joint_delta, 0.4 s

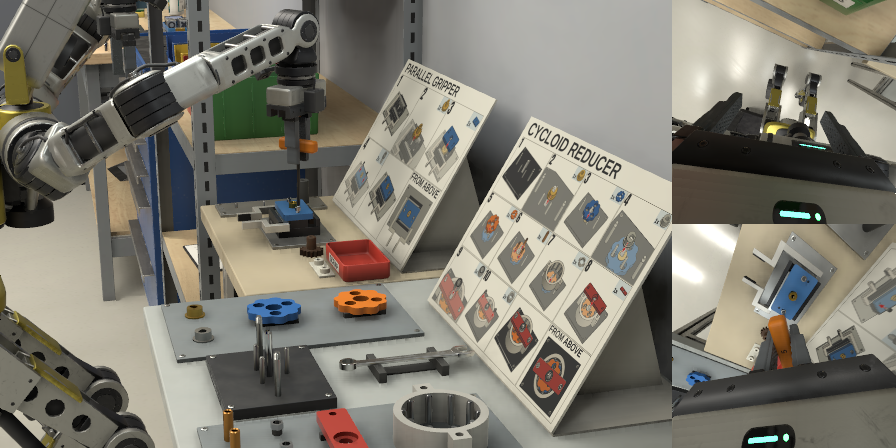R joints 141 55 -123 81 -65 106 74, 436 -376 146, 0 0 -100, 81 59 0, 17. L joints 128 33 -68 107 138 -115 92, 255 114 224, 0 0 -100, 0 -100 0, 110. Torso joints 238. Base. Camera -194 -2085 584, 36 89 -29, 92 -38 -1

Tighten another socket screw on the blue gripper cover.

R470507545498481516076483 B500500500
